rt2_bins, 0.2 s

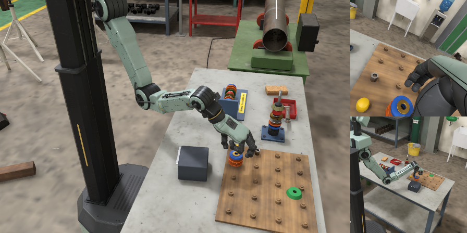R 668 -277 81, 7 13 -99, 96 -27 3, 72, tips 19 10 149, 31 101 150, 8 102 150, -13 48 79. Base. Camera 694 -1270 894, -22 80 -56, 97 25 -2

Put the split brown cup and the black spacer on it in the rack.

0 128 128 128 128 128 128 93 128 123 128 126 134 128 127 117 122 128 128 128 128 128 128
